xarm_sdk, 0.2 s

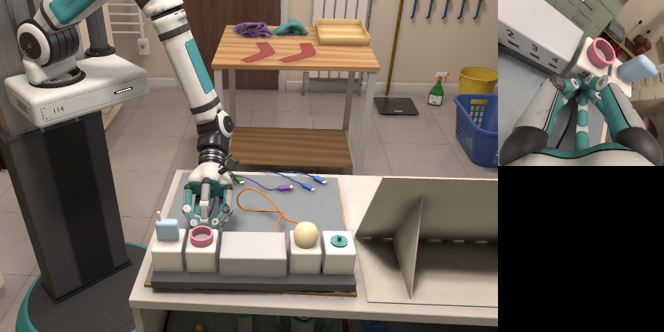R 656 34 918, 60 -60 -53, -79 -55 -28, 8, tips 0 -11 145, 11 -4 145, 6 8 145, -5 14 146, -13 -8 146. Base. Camera 1299 -414 1560, -64 56 -53, 67 75 0
arm.set_servo_cartesian([656.2, 33.9, 917.5, -152.1, -53.2, -78.2])
arm.set_gripper_position(45)
arm.move_thumb(0.0, -11.4, 145.4)
arm.move_index(10.9, -3.9, 145.0)
arm.move_middle(6.3, 8.3, 144.7)
arm.move_ring(-5.4, 13.7, 146.5)
arm.move_little(-13.1, -7.5, 145.7)
base.move(0.0, 0.0, 0.0)

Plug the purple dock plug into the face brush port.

arm.set_servo_cartesian([655.2, 35.2, 918.5, -152.3, -53.1, -78.2])
arm.move_thumb(0.0, -14.4, 145.4)
arm.move_index(12.9, -3.9, 145.1)
arm.move_middle(8.3, 11.3, 144.7)
arm.move_ring(-7.4, 10.7, 144.5)
arm.move_little(-14.1, -4.5, 144.7)
